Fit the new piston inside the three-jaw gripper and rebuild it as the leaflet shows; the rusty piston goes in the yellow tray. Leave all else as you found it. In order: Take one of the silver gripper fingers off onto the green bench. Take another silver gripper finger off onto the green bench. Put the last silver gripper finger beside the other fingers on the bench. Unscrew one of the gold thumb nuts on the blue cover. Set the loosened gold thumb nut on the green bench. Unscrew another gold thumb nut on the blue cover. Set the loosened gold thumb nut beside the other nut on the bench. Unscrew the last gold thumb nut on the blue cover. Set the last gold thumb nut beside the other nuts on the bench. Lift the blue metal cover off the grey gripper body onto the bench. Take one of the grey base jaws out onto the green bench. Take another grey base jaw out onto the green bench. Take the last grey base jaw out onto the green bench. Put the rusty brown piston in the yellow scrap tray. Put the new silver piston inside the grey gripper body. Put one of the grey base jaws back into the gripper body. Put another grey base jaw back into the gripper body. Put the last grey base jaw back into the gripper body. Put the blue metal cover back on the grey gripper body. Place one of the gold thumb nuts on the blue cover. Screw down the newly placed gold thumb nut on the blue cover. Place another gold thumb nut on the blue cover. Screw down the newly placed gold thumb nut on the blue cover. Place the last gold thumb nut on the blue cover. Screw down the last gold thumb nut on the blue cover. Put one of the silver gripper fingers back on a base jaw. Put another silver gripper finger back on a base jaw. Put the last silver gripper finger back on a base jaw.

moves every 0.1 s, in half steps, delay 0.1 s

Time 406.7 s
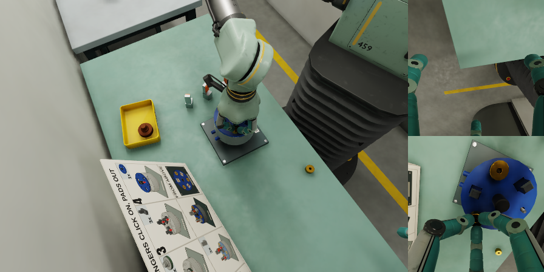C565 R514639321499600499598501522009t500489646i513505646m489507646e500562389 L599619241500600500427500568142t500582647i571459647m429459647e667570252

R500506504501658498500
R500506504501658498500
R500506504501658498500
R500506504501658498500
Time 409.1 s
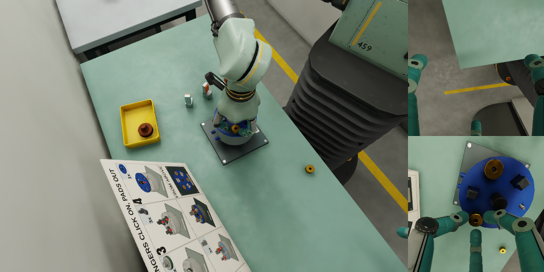C565 R514638321500600500594500534025t500480647i518510646m483510647e500562389 L599619241500600500427500568142t500582647i571459647m429459647e668570252

R501498503500352500500e504496495
R501498503500352500500
R499496502500352500500
R501496503500352500500
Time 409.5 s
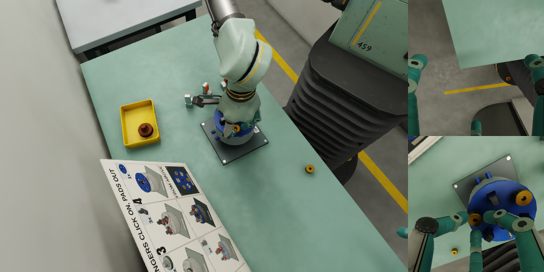C565 R514638322500600500532500595025t500480647i518510646m483510647e501562389 L599619241500600500427500568142t500582647i571459647m429459647e668570252

R499496502500352500500
R501498503500352500500
R501498503500352500500
R501498503498352499500
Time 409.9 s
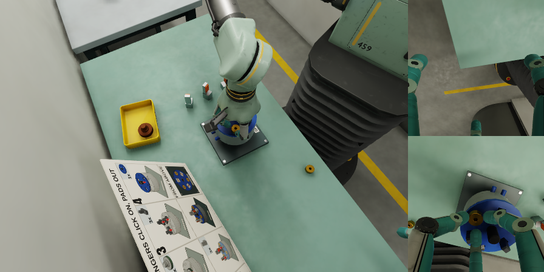C565 R514638321500600500464500593025t500480647i518510646m483510647e501562389 L599619241500600500427500568142t500582647i571459647m429459647e668570252

R501498503498352499500
R501498503500352500500
R501498503500352500500e502498494
R501498503500352500500
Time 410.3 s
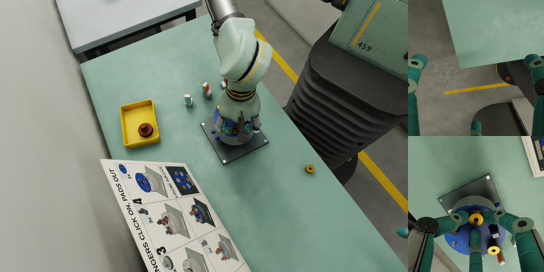C565 R514638322500600500408500539025t500480647i518510646m483510647e501562389 L599619242500600500427500568142t500582647i571459647m429459647e668570252

R499498502500352500500
R499498502500352500500
R499498502500352500500t500504500i497498500m504498500
R501498503500352500500t500505500i496498500
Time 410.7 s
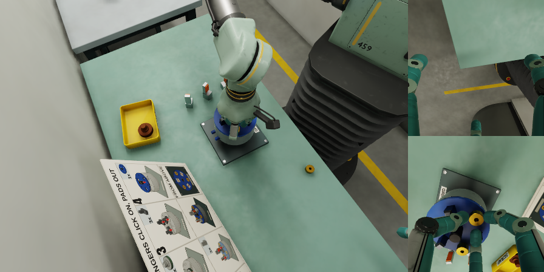C565 R514638321500600500412500453024t500480647i518510646m483510647e501562389 L599619241500600500427500568142t500582647i571459647m429459647e668570252

R501498503500358500500t500505500i496498500m505498500
R501502503500382500500t500505500i496498500m504498500
R501508503500420500500i496498500m503498500
R501508503500494500500t500503499i497498499m504498498e500504494
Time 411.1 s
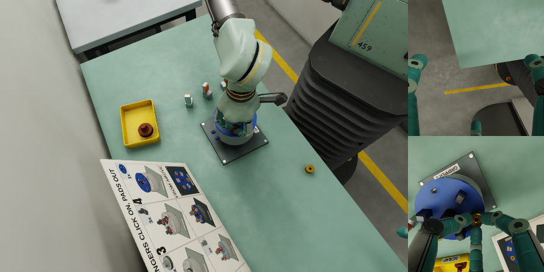C565 R514639321500600500460500408013t500487647i513508647m488507647e501562389 L599619242500600500427500568142t500582647i571459647m429459647e668570252

R501506503500566500500t500506497i492495496m509495496e500502494
R501506503500618500500t500510495i488493493m513493493
R501506503500644500500i488493493m513492493
R500506504500652500500
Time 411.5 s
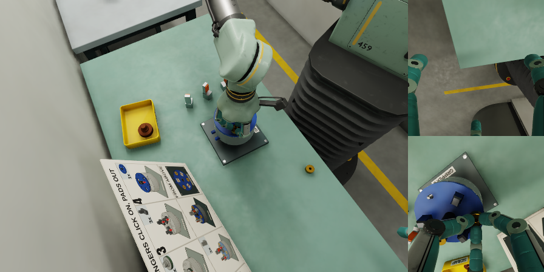C565 R514639321500600500432500426010t500489645i513506646m489507646e501562389 L599619242500600500427500568142t500582647i571459647m429459647e668570252

R501506503501656498500
R501506503499658497500
R501506503498658499500e500504496
R501506503500658500500
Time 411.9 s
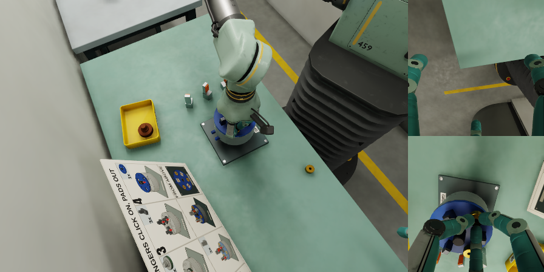C565 R514639321500600500401500510009t500489646i513506646m489507646e500563389 L599619242500600500427500568142t500582647i571459647m429459647e667570252

R501506503500658500500
R501506503500658500500
R501506503500658500500
R501506503500658500500
